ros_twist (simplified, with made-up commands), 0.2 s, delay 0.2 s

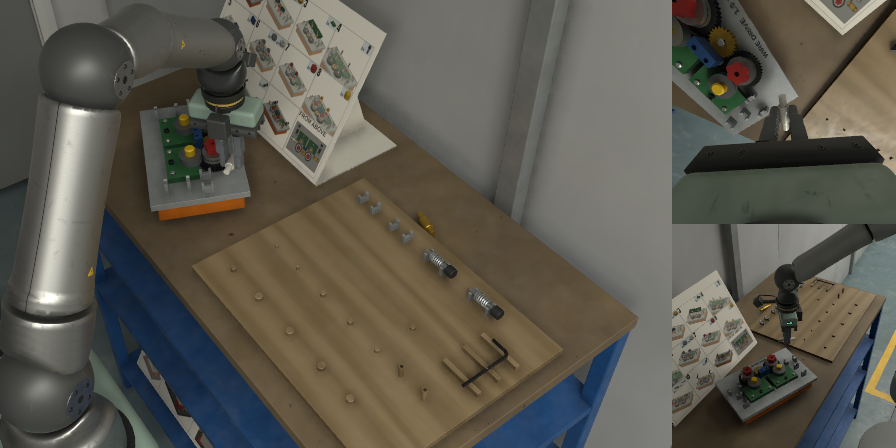R 478 282 117, 1 0 -100, 61 -80 0, 14. Base. Camera -39 -680 1040, 43 56 -71, 80 -61 0

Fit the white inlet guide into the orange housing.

twist: {linear: {x: -0.053, y: 0.053, z: -0.064}, angular: {x: -0.02, y: -0.02, z: 0.79}}
gripper: {position: 0.007}
cmd_vel: {linear: {x: 0.000, y: 0.000}, angular: {z: 0.00}}
